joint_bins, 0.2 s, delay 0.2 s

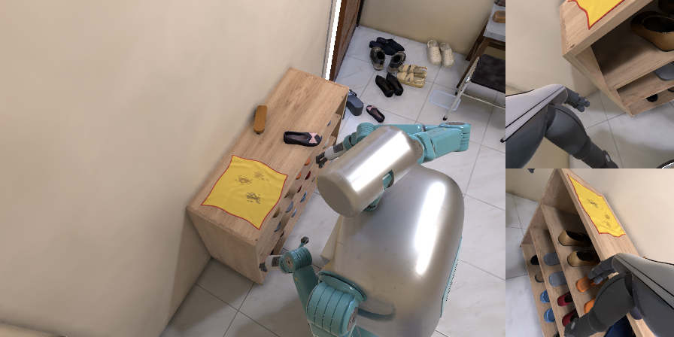R joints -36 51 25 133 52 -46 -13, 351 -364 619, 1 -10 -100, 86 50 -4, 83, tips 15 -2 124, 21 96 126, 4 97 125. L joints 3 13 -40 126 -22 -92 56, 341 108 548, -21 -7 -98, -93 -30 22, 96, tips 15 12 123, 21 -106 124, 4 -106 125. Torso joints 112. Camera 169 425 1853, 32 -42 -85, -86 -51 -7

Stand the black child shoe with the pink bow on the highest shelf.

111 136 148 124 164 143 80 225 128 128 128 128 128 128 128 128 128 128 128 128 128 128 129 128 255 128 128 128 128 128 128 128 128 128 128
